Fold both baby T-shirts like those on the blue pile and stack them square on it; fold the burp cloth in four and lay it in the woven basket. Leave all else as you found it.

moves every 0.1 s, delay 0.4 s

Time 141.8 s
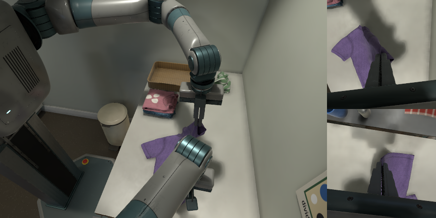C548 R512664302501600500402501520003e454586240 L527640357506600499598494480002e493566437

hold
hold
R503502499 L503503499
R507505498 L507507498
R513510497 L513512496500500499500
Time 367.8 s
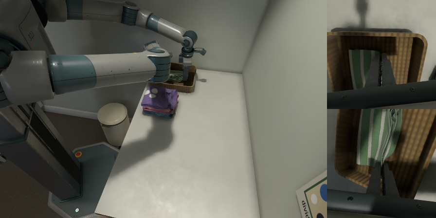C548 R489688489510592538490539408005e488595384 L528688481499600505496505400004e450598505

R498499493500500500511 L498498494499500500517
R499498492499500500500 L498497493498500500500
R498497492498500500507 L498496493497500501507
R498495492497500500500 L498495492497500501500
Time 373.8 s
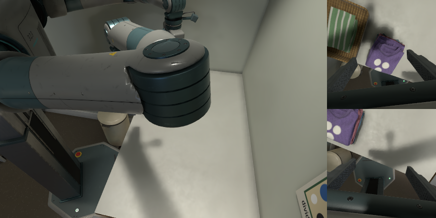C548 R467630377501600501506501400127e498544300 L506630437501600500532500405126e455571505

hold
L499500501
R499500501 L499500502
hold
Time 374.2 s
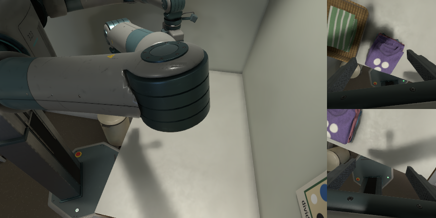C548 R467630376500600500507500400127e497544299 L506630437501600500532500405126e455571505

hold
hold
hold
B500500497
B500500486
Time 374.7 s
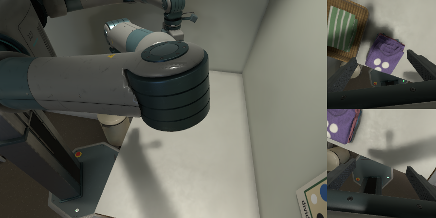C548 R467630376500600500506500400127e498544300 L506630437501600500532500405126e455571506

B500500471
R499499499 B500500457
B500500445
B500500436
B500500431
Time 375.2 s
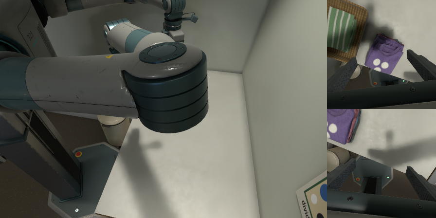C548 R466630374500600500505500400127e496544297 L507630435501600500530499405126e457572504

B500500430
B500500432
B500500438
B500500447
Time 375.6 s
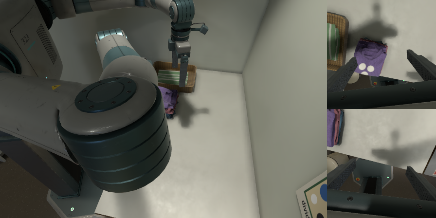C548 R464630358500600500489500401127e480544278 L513630411500600500515499401126e475572488

B500500458
L499499502 B500500472
B500500488
hold
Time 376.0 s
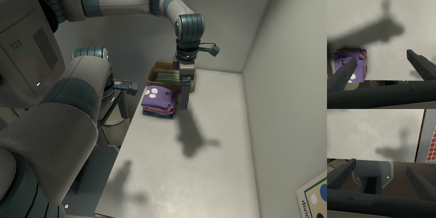C548 R456630338500600500469500405127e456544256 L515630381500600500494500400126e494571463

hold
hold
hold
hold
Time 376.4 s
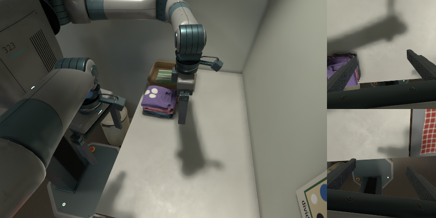C548 R451630330500600500460500408127e444544249 L514630367500600500485500401126e500571451

hold
hold
hold
hold
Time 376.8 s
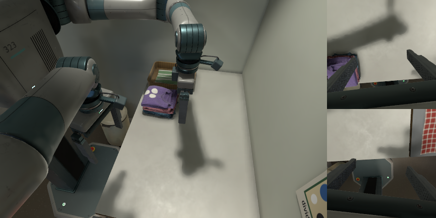C548 R452630331500600500461500408127e445544249 L514630368500600500485500401126e500571452

hold
hold
hold
hold
